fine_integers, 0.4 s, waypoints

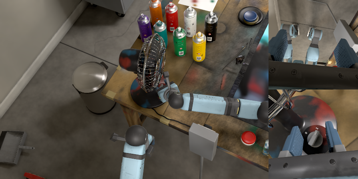R 734 -452 65, 72 -46 -52, -53 -85 0, 46. L 587 -59 292, 0 0 -100, 0 -100 0, 94. Camera 244 227 1525, 36 -36 -86, -86 -49 -15
73404,-45217,6521,24236,-6958,13614,4636,58690,-5887,29215,-31415,-2,-2,9400

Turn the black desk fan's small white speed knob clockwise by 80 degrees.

72272,-44407,6608,24312,-6985,13518,4636,58692,-5873,29205,-31411,-6,-2,9400
